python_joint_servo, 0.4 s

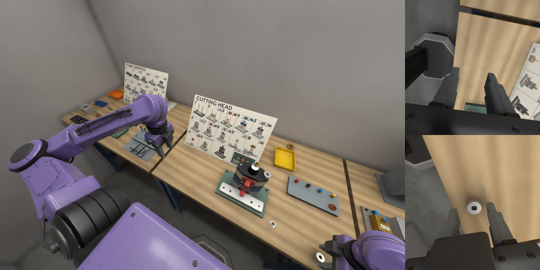R joints 133 95 26 139 -79 -95 -9, 323 -314 45, 0 0 -100, 100 -8 0, 46. L joints 151 98 43 137 -37 -131 2, 336 335 200, 0 0 -100, 100 0 0, 42. Torso joints 785. Base. Camera 120 39 651, 59 33 -73, 49 -87 0
right.servo_j([2.329, 1.654, 0.462, 2.418, -1.375, -1.659, -0.162])
right.gripper.move(0.046)
left.servo_j([2.642, 1.703, 0.743, 2.396, -0.637, -2.292, 0.026])
left.gripper.move(0.042)
torso.move(0.785)
base.move(0.000, 0.000, 0.000)

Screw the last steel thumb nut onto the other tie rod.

right.servo_j([2.302, 1.581, 0.409, 2.380, -1.447, -1.529, -0.189])
